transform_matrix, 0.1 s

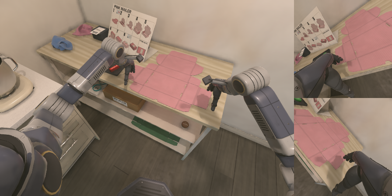R 529 -200 161, -6 0 -100, 100 2 -6, 96, tips 15 -12 123, 21 106 124, 4 106 125, -13 107 122, -28 104 102. L 622 217 130, -14 1 -99, -99 6 14, 96, tips 15 12 123, 21 -106 124, 4 -106 125, -13 -107 122, -28 -104 102. Base. Head 11 52. Camera 108 15 647, 59 12 -79, 20 -98 0
right matrix: -0.016 0.998 -0.058 0.529 1.000 0.016 0.002 -0.200 0.003 -0.058 -0.998 0.161; gripper: 0.096; thumb: 0.015 -0.012 0.123; index: 0.021 0.106 0.124; middle: 0.004 0.106 0.125; ring: -0.013 0.107 0.122; little: -0.028 0.104 0.102
left matrix: -0.056 -0.989 -0.140 0.622 -0.998 0.056 0.008 0.217 0.000 0.140 -0.990 0.130; gripper: 0.096; thumb: 0.015 0.012 0.123; index: 0.021 -0.106 0.124; middle: 0.004 -0.106 0.125; ring: -0.013 -0.107 0.122; little: -0.028 -0.104 0.102
base: 0.000 0.000 0.000
head: 0.199 0.916

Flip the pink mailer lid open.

right matrix: 0.034 0.993 -0.115 0.523 0.999 -0.034 0.005 -0.218 0.001 -0.115 -0.993 0.141
left matrix: -0.056 -0.989 -0.140 0.622 -0.998 0.056 0.007 0.217 0.001 0.140 -0.990 0.130
